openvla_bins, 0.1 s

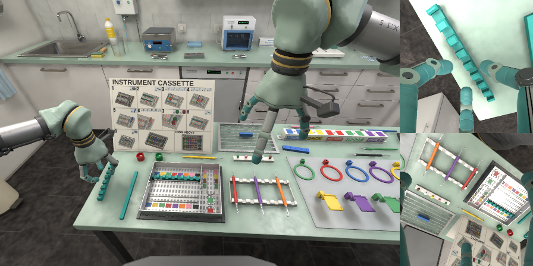R 153 3 415, 0 76 65, -100 0 0, 142, tips 0 -82 147, 71 41 147, -71 41 147. L -344 139 648, 0 76 65, 100 -6 7, 41, tips 0 29 146, 25 -14 146, -24 -14 147. Base. Head 0 40. Camera 565, 0 -76 -65

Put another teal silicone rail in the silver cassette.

128 128 128 128 128 128 255 128 128 128 128 128 128 128 128 128 128 130 130 128 128 128 73 128 128 128 128 128 128 128 128 128 128 128 128 128 128
